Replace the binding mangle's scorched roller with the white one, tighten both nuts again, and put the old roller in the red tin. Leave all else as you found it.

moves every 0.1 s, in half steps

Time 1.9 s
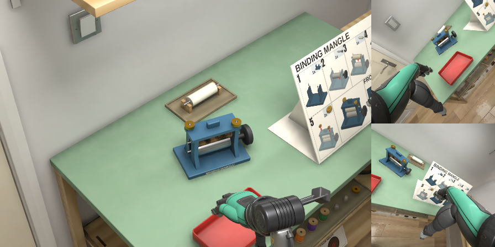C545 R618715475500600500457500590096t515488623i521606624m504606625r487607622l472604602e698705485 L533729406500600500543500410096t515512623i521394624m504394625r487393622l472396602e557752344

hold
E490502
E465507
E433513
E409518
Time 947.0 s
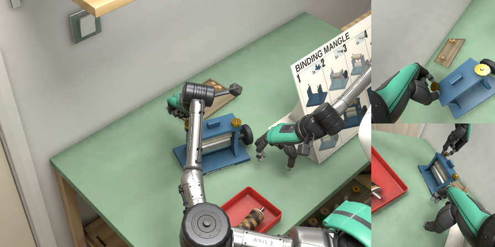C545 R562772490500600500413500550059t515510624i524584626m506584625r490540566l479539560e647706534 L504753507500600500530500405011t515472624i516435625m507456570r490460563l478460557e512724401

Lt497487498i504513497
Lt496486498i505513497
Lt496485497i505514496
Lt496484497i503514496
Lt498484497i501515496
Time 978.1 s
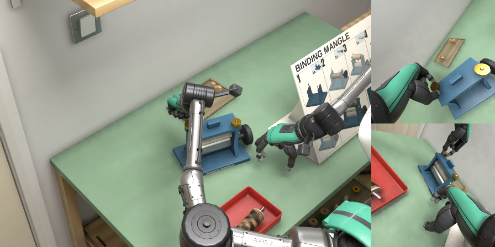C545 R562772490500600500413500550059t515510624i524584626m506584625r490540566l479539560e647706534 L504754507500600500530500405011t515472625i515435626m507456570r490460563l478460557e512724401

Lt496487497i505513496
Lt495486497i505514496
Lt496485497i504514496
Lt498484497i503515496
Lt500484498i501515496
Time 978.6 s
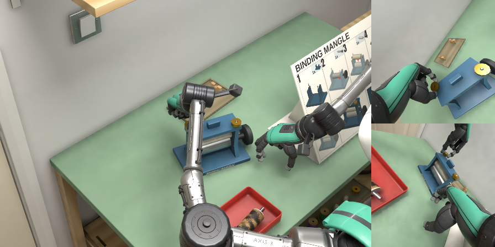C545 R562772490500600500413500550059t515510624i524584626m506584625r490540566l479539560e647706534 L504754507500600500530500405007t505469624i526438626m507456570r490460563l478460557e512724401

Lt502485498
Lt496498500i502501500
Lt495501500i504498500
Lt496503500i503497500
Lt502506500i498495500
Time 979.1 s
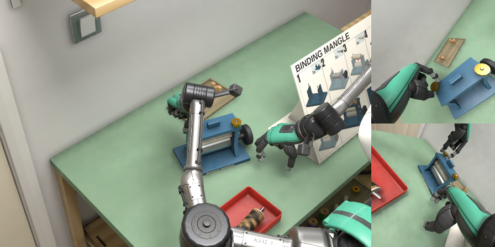C545 R562772490500600500413500550059t515510624i524584626m506584625r490540566l479539560e647706534 L504754507500600500530500405005t498467624i531439625m507456570r490460563l478460557e512724401

Lt510508500i490492500
Lt516508500i485493500
Lt515504500i487497500
Lt509498499i493503499
Lt504491498i499510498
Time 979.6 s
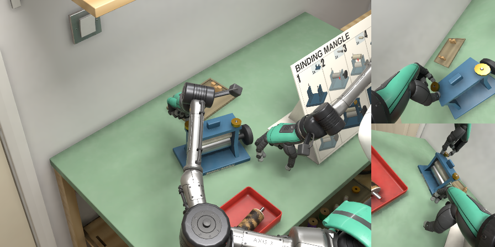C545 R562772490500600500413500550059t515510624i524584626m506584625r490540566l479539560e647706534 L504754507500600500530500405016t516475624i515432625m507456570r490460563l478460557e512724401

Lt501486498i502514498
Lt498488498i502513498
Lt497488497
Lt497488497i503513496
Lt496487497i504513496
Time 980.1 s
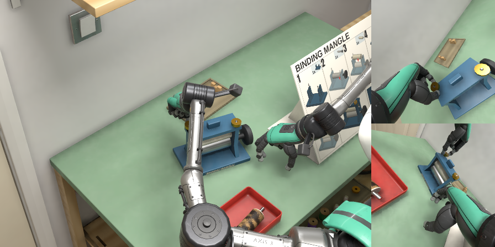C545 R562772490500600500413500550059t515510624i524584626m506584625r490540566l479539560e647706534 L504754507500600500530500405011t514472624i516435626m507456570r490460563l478460557e512724401

Lt496486497i505514496
Lt496485497i505514496
Lt497484497i504515496
Lt499484498i502515496
Lt501484498i499515496
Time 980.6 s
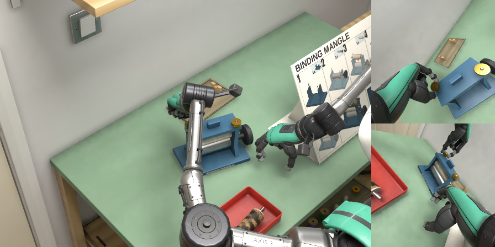C545 R562772490500600500413500550059t515510624i524584626m506584625r490540566l479539560e647706534 L504754507500600500530500405006t504468624i527439626m507456570r490460563l478460557e512724401

Lt496497500i502502500
Lt496501500i504499500
Lt496502500i504498500
Lt500504500i500496500
Lt507507500i493493500
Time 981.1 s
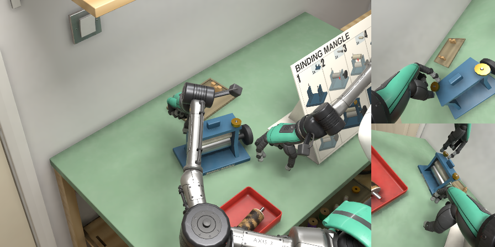C545 R562772490500600500413500550059t515510624i524584626m506584625r490540566l479539560e647706534 L504754507500600500530500405006t498468624i532439626m507456570r490460563l478460557e512724401

Lt514508500i486492500
Lt516507500i485494500
Lt511501499i490500499
Lt505493499i497507499
Lt502487498i501513498
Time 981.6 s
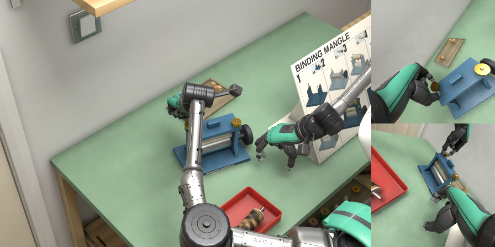C545 R562772490500600500413500550059t515510624i524584626m506584625r490540566l479539560e647706534 L504754507500600500530500405014t516474624i515433625m507456570r490460563l478460557e512724401

Lt501487498i502514498
Lt498488497i502513497
L500500500t497488497i503513496
Lt496488497i504513496
Lt496487497i505513496
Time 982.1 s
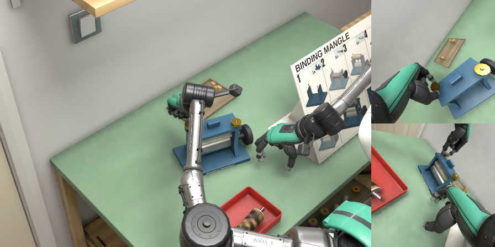C545 R562772490500600500413500550059t515510624i524584626m506584625r490540566l479539560e647706534 L504754507500600500530500405011t514472624i517435626m507456570r490460563l478460557e512724401

Lt496485497i505514496
Lt497484497i504514496
Lt498484497i502515496
Lt500484498i500515496
Lt502485498
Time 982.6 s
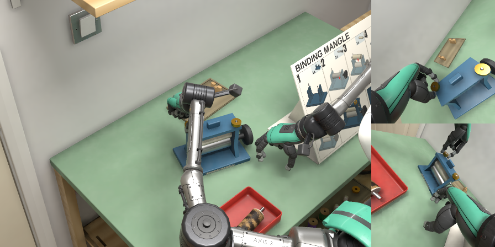C545 R562772490500600500413500550059t515510624i524584626m506584625r490540566l479539560e647706534 L504754507500600500530500405005t503467624i528440626m507456570r490460563l478460557e512724401

Lt496499500i503501500
Lt495502500i504498500
Lt497503500i502496500
Lt504506500i497493500
Lt512508500i489492500
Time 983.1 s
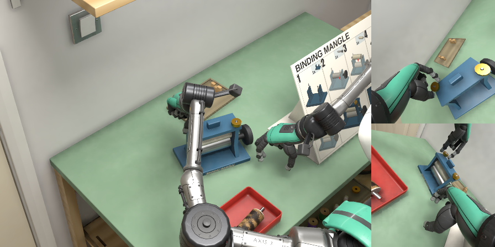C545 R562772490500600500413500550059t515510624i524584626m506584625r490540566l479539560e647706534 L504754507500600500530500405008t499469624i530437626m507456570r490460563l478460557e512724401

Lt516508500i484494500
Lt513504500i488498500
Lt507496499i494504499
Lt503489498i500511498
Lt501486497i502514497
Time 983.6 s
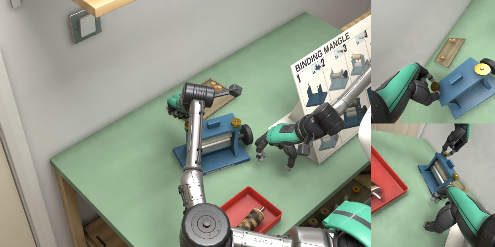C545 R562772490500600500413500550059t515510624i524584626m506584625r490540566l479539560e647706534 L504754507500600500530500405013t516473624i515434625m507456570r490460563l478460557e512724401

Lt498488497i502513497
hold
Lt497488498i503513497
Lt496487498i504513497
Lt495486497i505514496
Lt496485497i505514496
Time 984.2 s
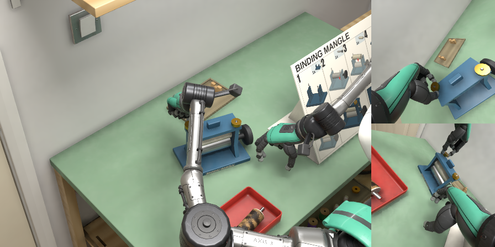C545 R562772490500600500413500550059t515510624i524584626m506584625r490540566l479539560e647706534 L504754507500600500530500405011t511471625i519436626m507456570r490460563l478460557e512724401

Lt497484497i504515496
Lt499484498i502515496
Lt501484498i499515496
Lt497498500i503502500
Lt495501500i504499500
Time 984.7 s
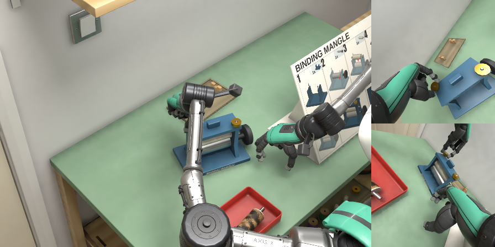C545 R562772490500600500413500550059t515510624i524584626m506584625r490540566l479539560e647706534 L504754507500600500530500405003t501466624i529441626m507456570r490460563l478460557e512724401

Lt496502500i504498500
Lt501505500i499495500
Lt509508500i492492500
Lt515508500i485492500
Lt516506500i486495500
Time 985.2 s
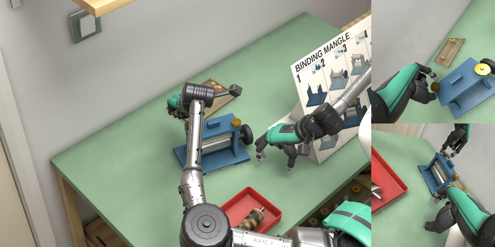C545 R562772490500600500413500550059t515510624i524584626m506584625r490540566l479539560e647706534 L504754507500600500530500405015t507474625i523432626m507456570r490460563l478460557e512724401

Lt510499499i492502499
Lt504492498i498509498
Lt501486498i501514498
Lt498487498i502513498
hold
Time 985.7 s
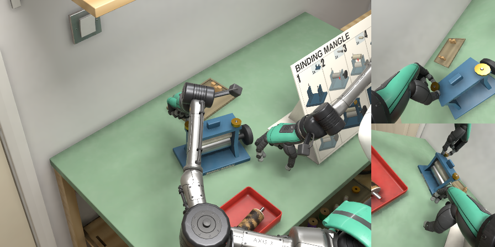C545 R562772490500600500413500550059t515510624i524584626m506584625r490540566l479539560e647706534 L504754507500600500530500405012t516472625i515435626m507456570r490460563l478460557e512724401

Lt497488497i502513496
Lt497487497i504513496
Lt496486497i505513496
Lt495485497i505514496
Lt496484497i503514496
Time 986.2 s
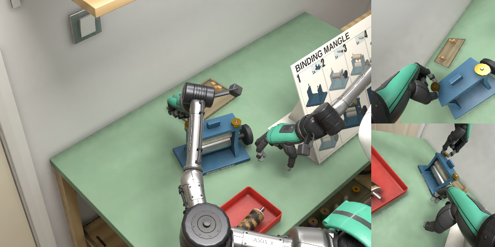C545 R562772490500600500413500550059t515510624i524584626m506584625r490540566l479539560e647706534 L504754507500600500530500405010t509471625i522436626m507456570r490460563l478460557e512724401

Lt498484497i502515496
Lt501484498
Lt496497500i503504500
Lt496500500i504501500
Lt496502500i505499500
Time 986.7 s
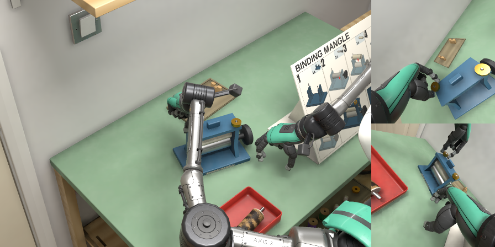C545 R562772490500600500413500550059t515510624i524584626m506584625r490540566l479539560e647706534 L504754507500600500530500405004t500467624i529440626m507456570r490460563l478460557e512724401

Lt499503500i501497500
Lt506507500i495493500
Lt513508500i487492500
Lt516507500i485494500
Lt512502500i489499500
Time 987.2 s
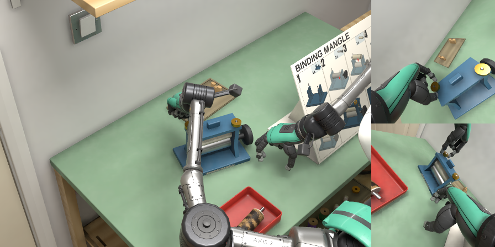C545 R562772490500600500413500550059t515510624i524584626m506584625r490540566l479539560e647706534 L504754507500600500530500405016t511475625i520432626m507456570r490460563l478460557e512724401

Lt506495499i496506499
Lt502488498i500512498
Lt501486497i502514497
Lt498488497
Lt497488497
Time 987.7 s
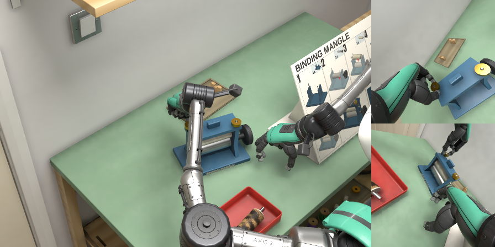C545 R562772490500600500413500550059t515510624i524584626m506584625r490540566l479539560e647706534 L504754507500600500530500405011t515472624i515435626m507456570r490460563l478460557e512724401

Lt496488497i503513496
Lt496487497i505513496
Lt495486497i505514496
Lt496485497i505514496
Lt498484498i503515496
